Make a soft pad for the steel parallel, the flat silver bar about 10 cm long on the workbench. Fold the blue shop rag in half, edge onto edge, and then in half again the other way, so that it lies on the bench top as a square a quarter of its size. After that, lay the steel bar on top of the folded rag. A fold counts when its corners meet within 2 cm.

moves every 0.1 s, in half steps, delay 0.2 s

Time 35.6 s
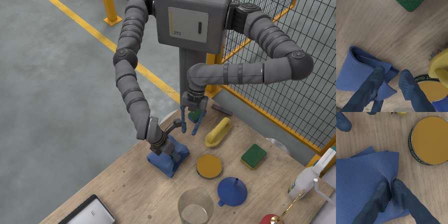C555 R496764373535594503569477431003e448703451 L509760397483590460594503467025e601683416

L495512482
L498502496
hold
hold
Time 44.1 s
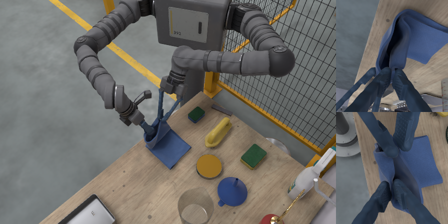C555 R473750396536593504564478426003e408700466 L486744403467579448585501447003e585674415

R554510463 L558526453500498490500
R552516465498500500500 L556532455502498490500
R550522466 L554536457502500492500
R549524468498500500500 L550540462502500494500
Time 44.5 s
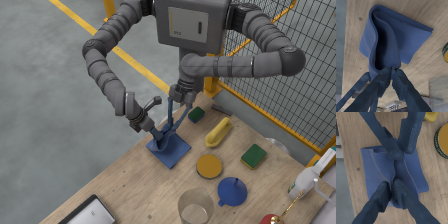C555 R481752390536593505565479427003e419700460 L495748396472581448585496448003e594675416

R545524470 L544540464502500496500
R539524474 L539542468502500496500
R533522476500500500500 L533542472
R529522481500498500500 L529540479502500498500
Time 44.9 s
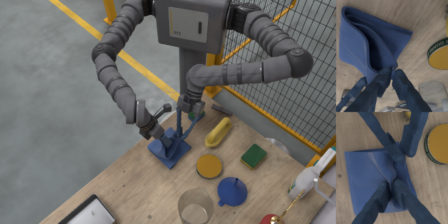C555 R490757384536593505565478427003e428701456 L504756388475583450585494448003e601680417

R525520483 L525536481
R519518487 L519532485
R512510491 L512520489502500500500
hold
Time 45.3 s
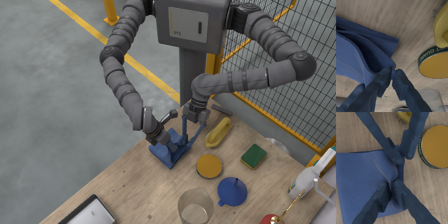C555 R494760381536593505566478428003e435702454 L508762385475583450585494448003e604684417

hold
R500500500
L500500500
R500502500 L500502500
R502512500 L498514502
R502522502e502520502 L498526504
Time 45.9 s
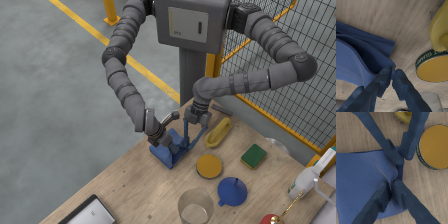C555 R495760381536593505566478428003e436703453 L509763385475584451585495448003e605684417

R504530502 L498534506
R504530502 L498532506
R504528502 L498530506
R504524502 L498526504
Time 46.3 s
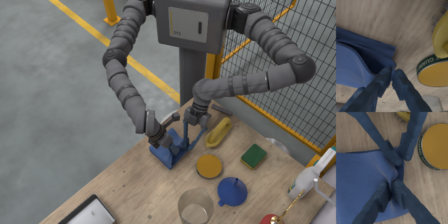C555 R495765381536593505566478428003e437706454 L509768385475584451585495448003e604687417

R502516502 L498516502
L498508502500500500517
hold
L500500500
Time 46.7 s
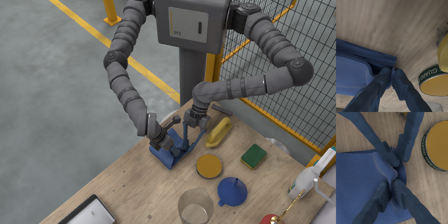C555 R496768381536593505566478428003e437708454 L508771386475584451585495448003e603689416

hold
hold
hold
L500498500
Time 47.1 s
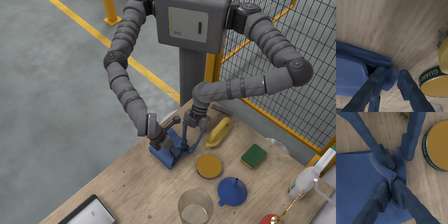C555 R496768381536593505566478428003e437708454 L508771386475584451585495448020e603689416

L504488508
L509476516
R500504500496500506500 L511466527
R502508500495498512500 L514464535500500500503
R502510500493498516500 L514466541
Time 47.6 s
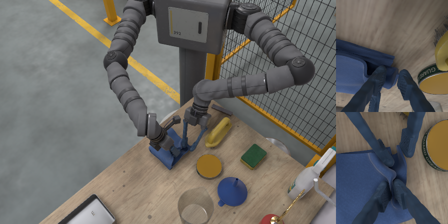C555 R496768381535593504566478428003e437708454 L510768388475583451585495448020e605687417

R502512500491498516500 L516470547500500498504
R502512502491498518500 L516476549
R500512502493498516500 L516482551
R500508500495498512500 L512490535
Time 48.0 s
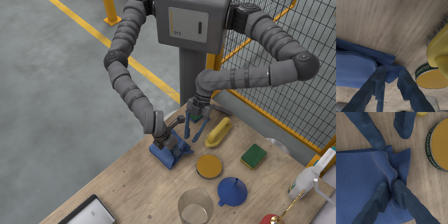C555 R496770381524597499570482430003e437707453 L513762398476583451585494448024e607683418

R500504500
hold
L500500500
hold
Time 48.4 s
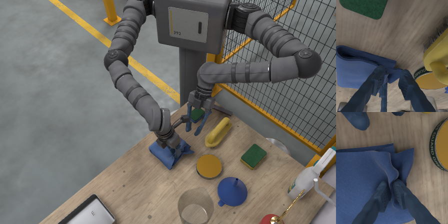C555 R496771381521598498571483431003e438706453 L514761401476584451585494448024e608682419

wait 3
R496480504506500492500 L499500488504500500500
R490460508509498484500 L499500478508502500500
R481444513511498479500 L498500466510502500500
R475444517509498482500 L498500462512504499497
R471448521507498486500 L498502458516504497500
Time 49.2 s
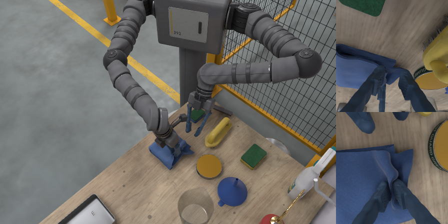C555 R495767382526596501570481431003e435705454 L514761399476585453585495447024e609682419

R469454526508498490500 L498502456518504497500
R467460528506498494500 L498506454520506497500
R469468528504498496500 L498512456520506497500
R479480519 L498520460520506497500
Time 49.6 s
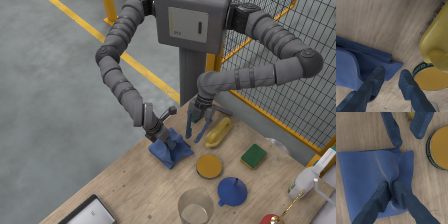C555 R490758386535594505569478431003e427702456 L513761391476589462583499445021e610682419

L496522464518504497500
L498524468516504497500
L499524474514504497500
L499518484510504500500
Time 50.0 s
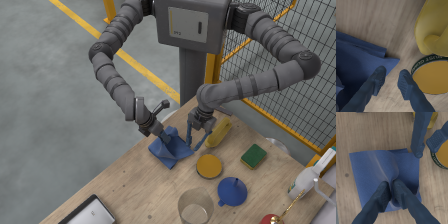C555 R486754389536593506569478431003e423701458 L513765384477594474582504442021e607684418

hold
hold
hold
L498512498
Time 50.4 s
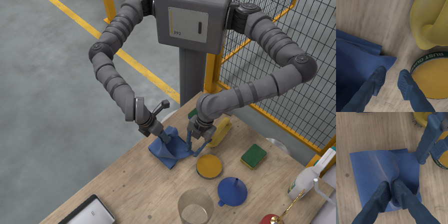C555 R486755389536593506569478431003e423701458 L513767381477595480580507441021e606686417

L498522498
L496530496
L496528496502500502500
L496526496
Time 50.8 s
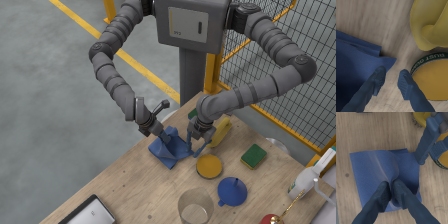C555 R486755389536593506569478431003e423701458 L512770381477595480580507441021e605687417

L496524498
hold
L498506500500500502492
L498502500
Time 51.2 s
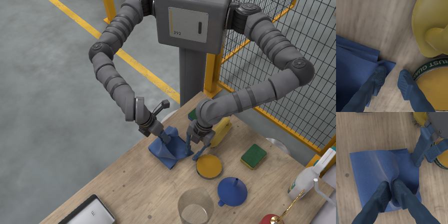C555 R486755389536593506569478431003e423701458 L511775380476595481580509441021e604690416

L496502502500500500487
L492502504
L492502506500500500479
L494502504
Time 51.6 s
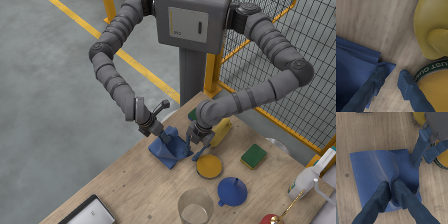C555 R486755389536593506569478431003e423701458 L511775381475595481580509441017e604690416

L496502504
hold
L498500502
L498488502
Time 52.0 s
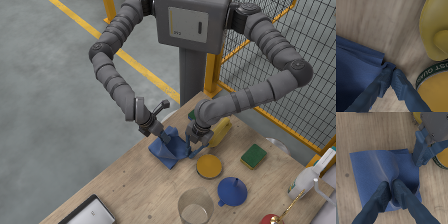C555 R486755389536593506569478431003e423701458 L510775381475595481580509441000e603690416

L496476502
L496478502
hold
L498496500
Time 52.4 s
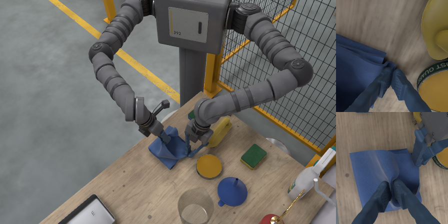C555 R486755389536593506569478431003e423701458 L510772382475595481580509441000e603689416

hold
hold
hold
R498498502 L498494504498498498500
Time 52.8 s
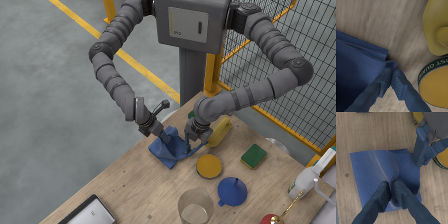C555 R486755389536593506569478431003e423701458 L509771382475595481580509441000e603689416

R496498504 L496486508494496496500
R492496506 L495478512492496494500
R492494506 L493476514492496494500
R492494508 L491476516492496494500
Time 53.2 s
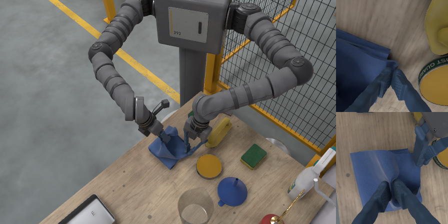C555 R485754390536593506569478431003e422701458 L508769383478595478582506442000e602687416

R492494510 L489478519492496496500
R490496510 L487478519490496496500
R490496508 L487478519492496496500
R492496508 L485482521492496496500
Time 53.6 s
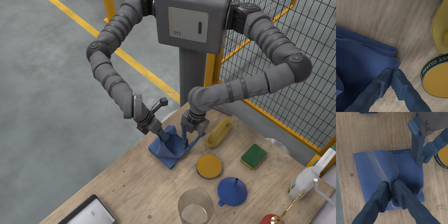C555 R484753392536593506569478431003e420700460 L506765387481594472583500444000e600683416

R492496508 L487484519492496498500
L491490512
R496498504 L496496506
hold
